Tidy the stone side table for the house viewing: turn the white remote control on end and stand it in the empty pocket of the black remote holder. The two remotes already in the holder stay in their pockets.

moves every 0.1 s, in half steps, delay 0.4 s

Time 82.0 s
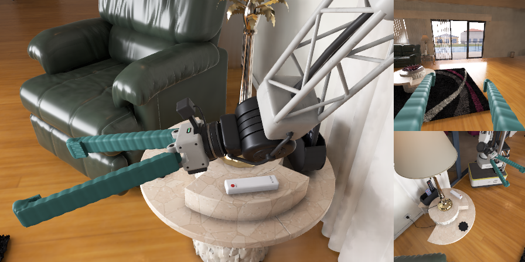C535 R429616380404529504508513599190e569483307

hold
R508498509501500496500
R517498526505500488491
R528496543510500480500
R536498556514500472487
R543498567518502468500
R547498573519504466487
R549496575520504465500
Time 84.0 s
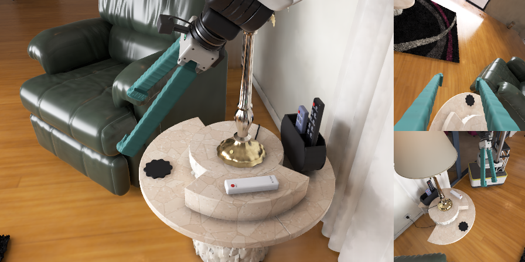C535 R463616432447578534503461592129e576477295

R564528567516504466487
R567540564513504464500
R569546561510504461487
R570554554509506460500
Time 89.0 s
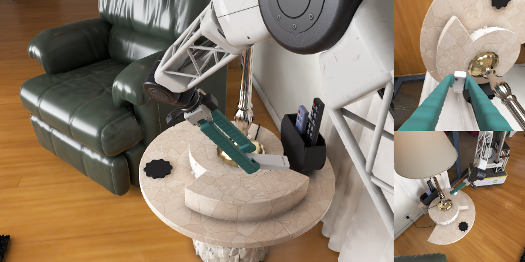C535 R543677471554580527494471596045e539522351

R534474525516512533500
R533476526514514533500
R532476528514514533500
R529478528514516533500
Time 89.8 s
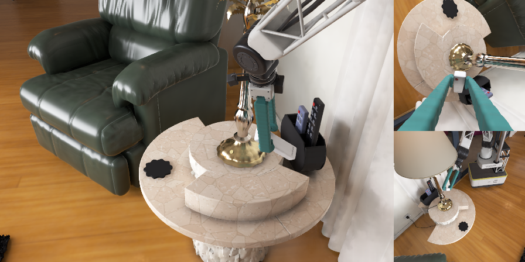C535 R557665482518588544528452583045e571498337

R520482538508522531500
R520482541508522531500
R519484546508524531500
R520482550509524529500
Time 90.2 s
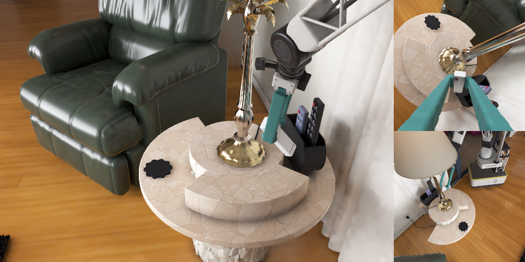C535 R562662489504587549551456574045e582495335

R519480554507526528500
R521482558506526529500
R523480562507528528500
R526478568507528528500
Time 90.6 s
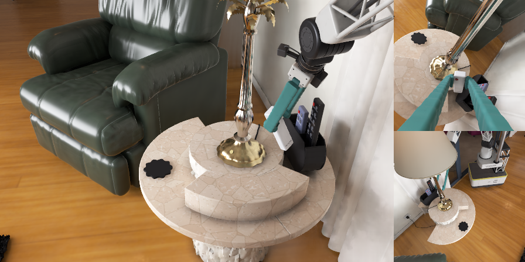C535 R566658498493584553571467562045e590495337

R532478573509528526500
R542480579509528526500
R554476584509528524500
R564476585507528519500
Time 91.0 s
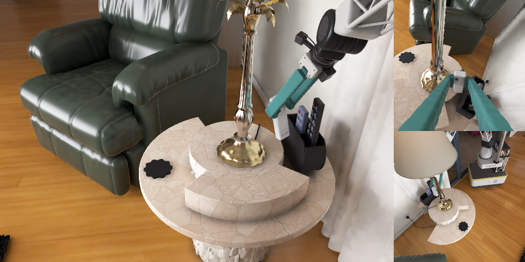C535 R571654511487580558587481545045e595498342

R570480575505524512500
R572482560505522507500
R564488543503516503500
R551492526501512498500
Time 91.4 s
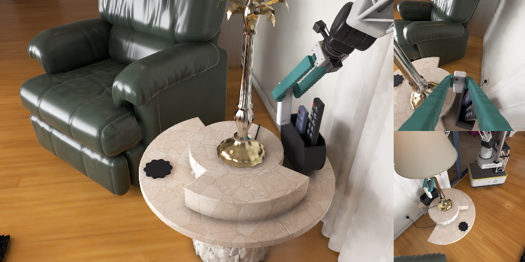C535 R580650527485576563596497526045e601503349

R530494511
hold
hold
hold
